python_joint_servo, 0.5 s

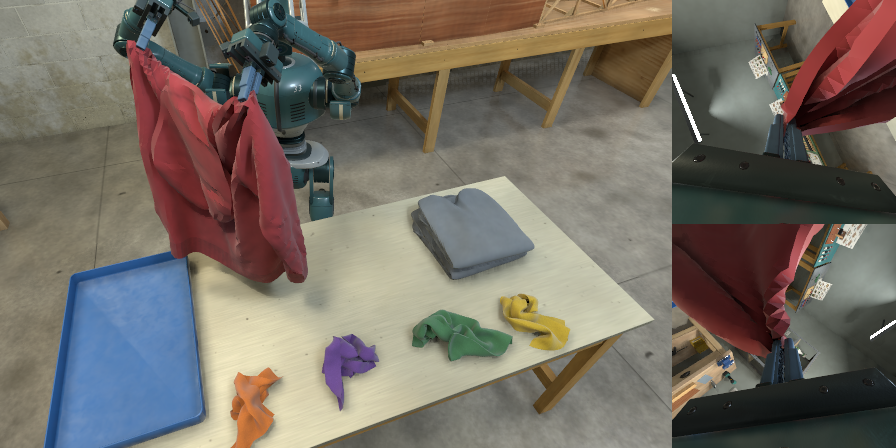R joints 150 43 -87 91 -97 99 -83, 444 -248 1567, 87 -16 -47, 45 65 62, 4. L joints 130 1 -84 34 -103 70 -88, 664 51 1556, 90 -10 -43, -33 50 -80, 4. Torso joints 488. Base. Camera 1398 271 1938, -71 -4 -70, -6 100 0
right.servo_j([2.618, 0.748, -1.522, 1.594, -1.699, 1.721, -1.450])
right.gripper.move(0.004)
left.servo_j([2.272, 0.019, -1.470, 0.587, -1.800, 1.222, -1.536])
left.gripper.move(0.004)
torso.move(0.488)
base.move(0.000, 0.000, 0.000)

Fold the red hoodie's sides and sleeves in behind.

right.servo_j([2.591, 0.668, -1.518, 1.554, -1.708, 1.694, -1.418])
right.gripper.move(0.000)
left.servo_j([2.265, 0.104, -1.474, 0.640, -1.802, 1.225, -1.550])
left.gripper.move(0.001)
base.move(-0.009, -0.020, -0.028)
